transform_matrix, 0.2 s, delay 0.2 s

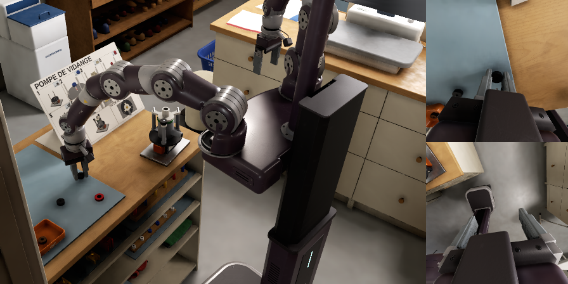R 278 -305 310, 0 0 -100, 0 -100 0, 94. L 524 364 37, 0 0 -100, -30 -95 0, 25. Base. Camera -576 998 1159, 50 -61 -62, -74 -67 6
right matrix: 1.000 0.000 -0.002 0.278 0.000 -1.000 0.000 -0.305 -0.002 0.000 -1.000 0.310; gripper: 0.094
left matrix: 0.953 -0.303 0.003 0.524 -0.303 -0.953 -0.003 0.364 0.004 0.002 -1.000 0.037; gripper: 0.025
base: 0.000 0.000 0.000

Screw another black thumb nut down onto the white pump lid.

right matrix: 1.000 0.000 -0.001 0.278 0.000 -1.000 0.001 -0.306 -0.001 -0.001 -1.000 0.310
left matrix: 1.000 -0.017 0.000 0.519 -0.017 -1.000 0.001 0.289 0.000 -0.001 -1.000 0.089; gripper: 0.000
